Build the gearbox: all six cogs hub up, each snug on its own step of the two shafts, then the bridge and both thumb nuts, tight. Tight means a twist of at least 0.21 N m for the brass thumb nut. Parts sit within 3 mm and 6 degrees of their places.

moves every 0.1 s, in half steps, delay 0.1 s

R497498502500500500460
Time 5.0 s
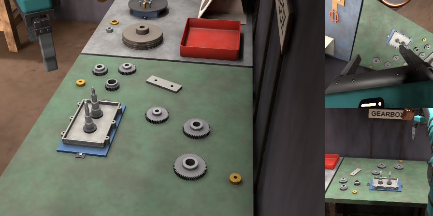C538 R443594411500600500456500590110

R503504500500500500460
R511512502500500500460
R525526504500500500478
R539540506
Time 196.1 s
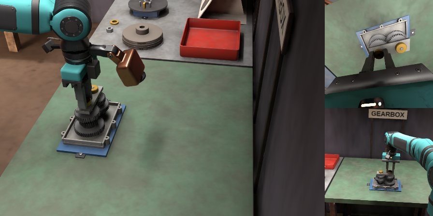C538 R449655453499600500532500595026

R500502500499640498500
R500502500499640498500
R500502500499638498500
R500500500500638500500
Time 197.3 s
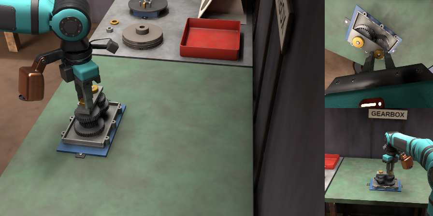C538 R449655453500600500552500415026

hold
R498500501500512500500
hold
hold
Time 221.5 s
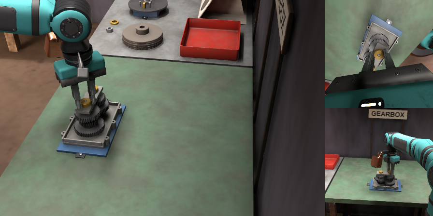C538 R449655453500600500408500460026

R498498501500638500500
R498498501499638498500
R498498501499640498500
R500498503499640498500
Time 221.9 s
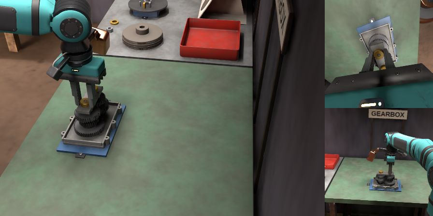C538 R449655453499600500406500535026

R501498502499640498500
R501498502500638497500
R500498503500638497500
R500498503500638497500
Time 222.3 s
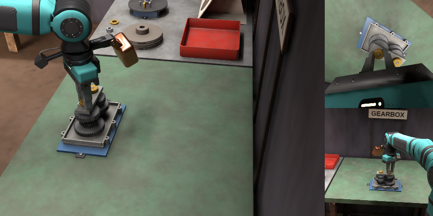C538 R449655453499600500458500591026

R500498503499634498500
R500498500499618498500
R500498500499592498500
R500498500499558498500
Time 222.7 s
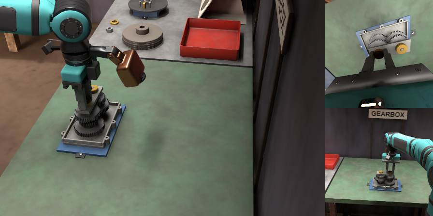C538 R449656453500600500529500596026

R500498500499530498500
hold
hold
hold
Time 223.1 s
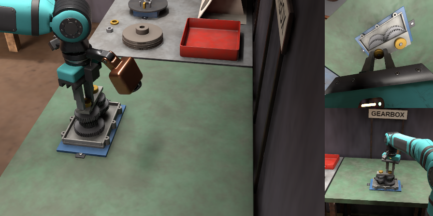C538 R449656453500600500546500589026

hold
R500498500500518500500
R500498500500536500500
R500498500500552500500
R500498500500554500500
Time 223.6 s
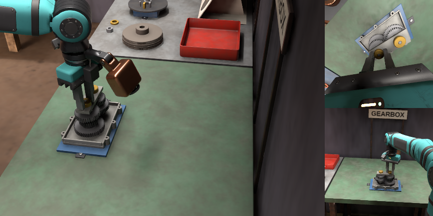C538 R449656453500600500556500583026

R500498500499540498500
hold
hold
hold
